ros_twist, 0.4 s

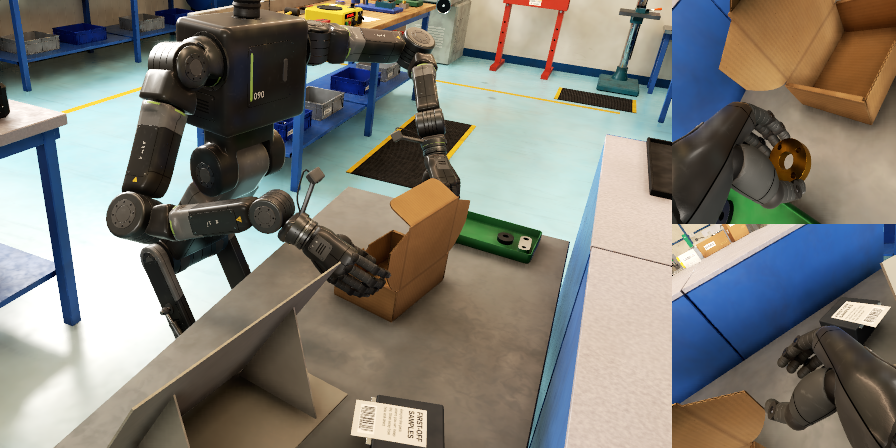R 535 -218 185, 47 72 -51, 84 -55 0, 42, tips 15 18 124, 21 75 125, 4 75 125, -13 75 122, -28 78 109. L 427 231 113, 1 -4 -100, -82 57 -3, 50, tips 16 -13 124, 21 -78 125, 4 -79 125, -12 -70 121, -28 -88 110. Base. Camera 1011 -1076 776, -49 74 -46, 81 59 8

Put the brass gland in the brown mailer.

right_twist: {linear: {x: 0.001, y: -0.001, z: -0.001}, angular: {x: 0.00, y: 0.00, z: 0.00}}
right_gripper: {position: 0.042}
right_thumb: {thumb_x: 0.000, thumb_y: 0.000, thumb_z: 0.000}
right_index: {index_x: 0.000, index_y: 0.000, index_z: 0.000}
right_middle: {middle_x: 0.000, middle_y: 0.000, middle_z: 0.000}
right_ring: {ring_x: 0.000, ring_y: 0.000, ring_z: 0.000}
right_little: {little_x: 0.000, little_y: 0.000, little_z: 0.000}
left_twist: {linear: {x: 0.013, y: -0.227, z: 0.017}, angular: {x: 0.02, y: 0.01, z: 0.03}}
left_gripper: {position: 0.035}
left_thumb: {thumb_x: 0.000, thumb_y: 0.000, thumb_z: 0.000}
left_index: {index_x: 0.000, index_y: 0.000, index_z: 0.000}
left_middle: {middle_x: 0.000, middle_y: 0.000, middle_z: 0.000}
left_ring: {ring_x: 0.000, ring_y: 0.000, ring_z: 0.000}
left_little: {little_x: 0.000, little_y: 0.000, little_z: 0.000}
cmd_vel: {linear: {x: 0.000, y: 0.000}, angular: {z: 0.000}}
